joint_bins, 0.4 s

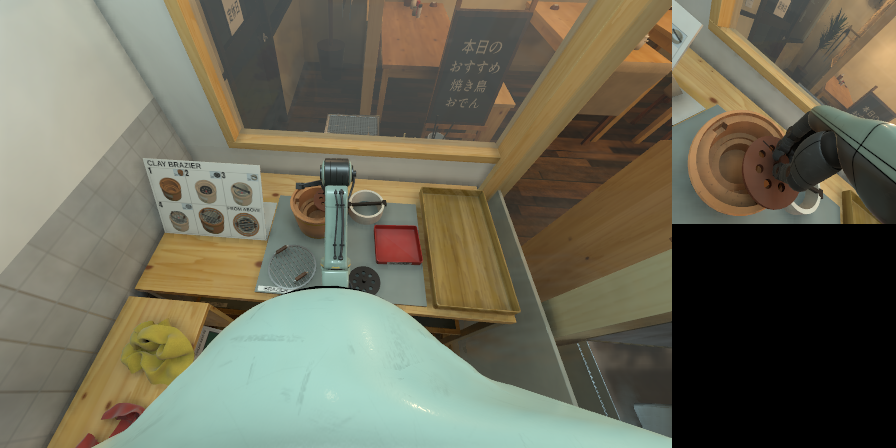R joints 7 19 109 1 -91 -1, 662 -44 203, 0 0 -100, 100 -9 0, 2, tips 20 43 148, 31 65 150, 8 63 149, -14 52 68. Torso joints 709. Camera 101 -7 876, 54 -6 -84, -10 -99 0

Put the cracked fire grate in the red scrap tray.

167 117 142 147 122 102 0 128 128 128 128 128 128 128 128 128 128 128 128 128
